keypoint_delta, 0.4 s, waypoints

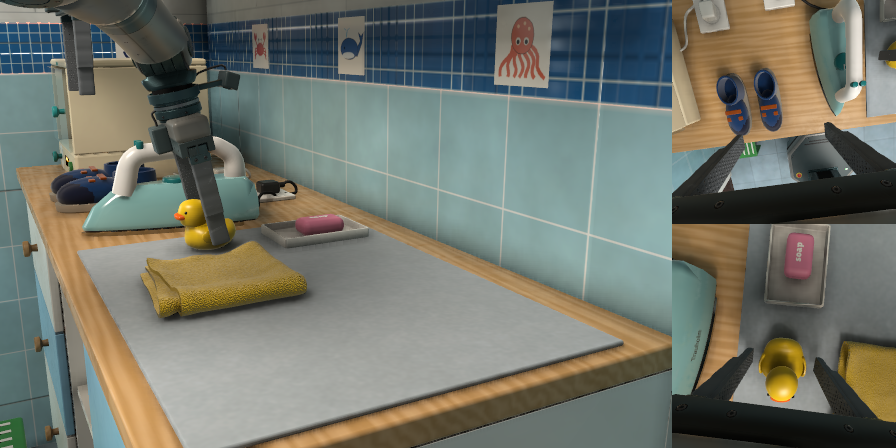R -185 254 994, 19 98 8, 41 0 -91, 97. L -443 66 1248, 0 100 0, 45 0 -89, 128. Camera 287, 0 25 97, 100 1 0

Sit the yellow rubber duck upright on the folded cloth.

R500514500502500501501500501 L500500499501500501501500501
